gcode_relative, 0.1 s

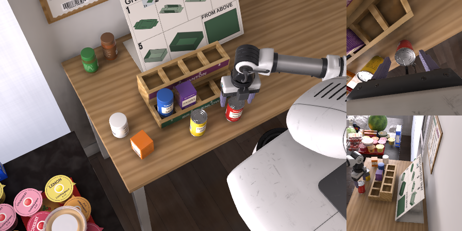R 513 -119 916, 0 0 -100, -44 -90 0, 77. Base. Camera 71 437 2067, 39 -27 -88, -57 -82 0

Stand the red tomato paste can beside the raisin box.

G91 G1 X-0.1 Y0.0 Z-8.8 A0.0 B0.0 C0.0 S73.8
